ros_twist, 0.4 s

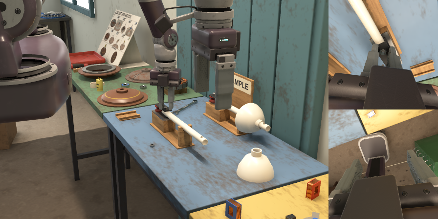R 397 -191 1134, 0 0 -100, 0 -100 0, 94. L 463 365 913, -1 -1 -100, -87 49 1, 22. Camera 125 -855 1368, 25 90 -35, 96 -27 -2

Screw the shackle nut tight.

right_twist: {linear: {x: 0.000, y: 0.000, z: 0.000}, angular: {x: 0.00, y: 0.00, z: 0.00}}
right_gripper: {position: 0.094}
left_twist: {linear: {x: -0.001, y: 0.000, z: 0.001}, angular: {x: 0.00, y: 0.02, z: 2.18}}
left_gripper: {position: 0.022}
